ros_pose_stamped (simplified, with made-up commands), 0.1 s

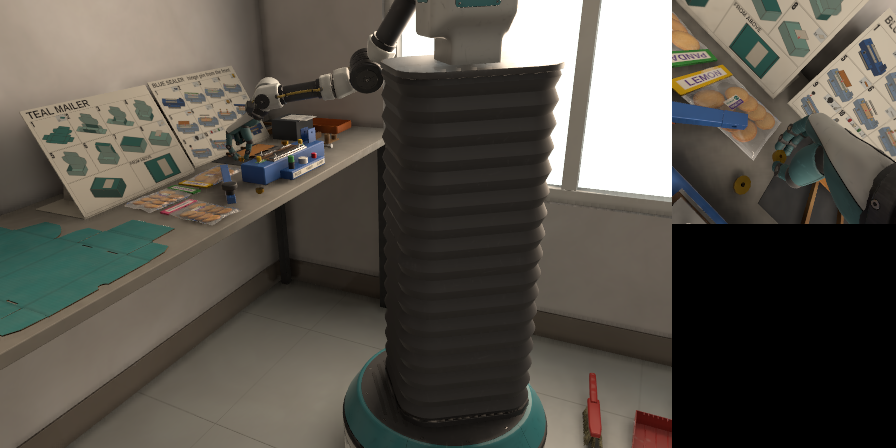R 518 -484 822, 0 1 -100, 93 -38 -1, 15, tips 15 31 124, 24 61 125, 6 61 125, -10 43 56, -22 42 51. Base. Camera 397 1229 1277, -9 -92 -38, -99 12 -5
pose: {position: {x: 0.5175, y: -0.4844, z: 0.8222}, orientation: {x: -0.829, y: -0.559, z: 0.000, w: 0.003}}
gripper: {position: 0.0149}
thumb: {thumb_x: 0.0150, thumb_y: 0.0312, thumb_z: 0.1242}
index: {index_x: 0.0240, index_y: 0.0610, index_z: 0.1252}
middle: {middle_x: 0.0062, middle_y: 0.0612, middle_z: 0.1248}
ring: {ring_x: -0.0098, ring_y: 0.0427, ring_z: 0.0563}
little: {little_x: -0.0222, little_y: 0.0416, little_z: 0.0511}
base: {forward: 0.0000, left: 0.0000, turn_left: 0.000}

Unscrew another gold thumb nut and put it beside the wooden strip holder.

pose: {position: {x: 0.5181, y: -0.4843, z: 0.8068}, orientation: {x: -0.831, y: -0.556, z: 0.001, w: 0.001}}
gripper: {position: 0.0003}
thumb: {thumb_x: 0.0161, thumb_y: 0.0352, thumb_z: 0.1232}
index: {index_x: 0.0230, index_y: 0.0584, index_z: 0.1252}
middle: {middle_x: 0.0062, middle_y: 0.0597, middle_z: 0.1243}
ring: {ring_x: -0.0099, ring_y: 0.0428, ring_z: 0.0567}
little: {little_x: -0.0217, little_y: 0.0416, little_z: 0.0518}
base: {forward: -0.0001, left: 0.0000, turn_left: 0.000}
